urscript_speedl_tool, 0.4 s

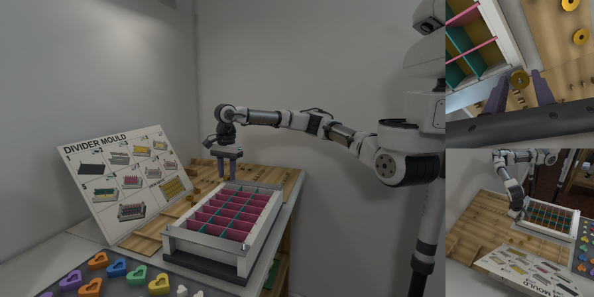R 7 307 835, 0 100 0, -81 0 58, 38. Base. Camera 397, -1 24 97, 100 3 0

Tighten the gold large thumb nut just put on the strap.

speedl(in_tool([-0.002, 0.000, -0.003, 0.00, 0.00, -1.95]), a=5)
rq_move(168)
set_base([0.000, 0.000, 0.000])
